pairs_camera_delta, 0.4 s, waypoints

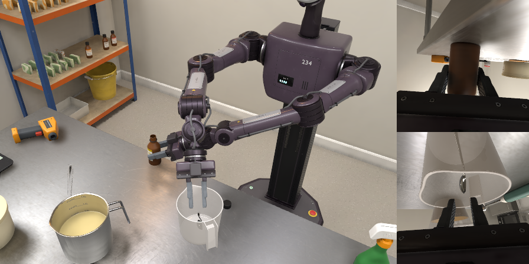R -2 205 1022, 5 99 -16, 100 -6 -1, 27. L -169 74 1325, -93 25 27, -7 60 -80, 46. Camera 1804, 1 -80 -60

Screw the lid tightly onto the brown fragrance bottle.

R: position x=+9 y=-61 z=-16 rotation rx=+3.3 ry=-16.4 rz=+2.0 grip=+23 | L: position x=+0 y=+0 z=+0 rotation rx=+0.0 ry=+0.0 rz=+0.0 grip=-10
